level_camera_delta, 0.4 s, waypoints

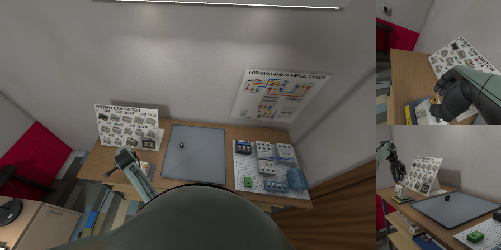R -343 827 369, 0 100 0, -55 0 84, 32, tips 19 30 149, 31 81 150, 9 82 149, -13 48 79. Base. Camera 952, 0 79 61, 100 0 0

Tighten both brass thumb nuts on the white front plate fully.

R500515500t500500500i500500500m500500500r500501500
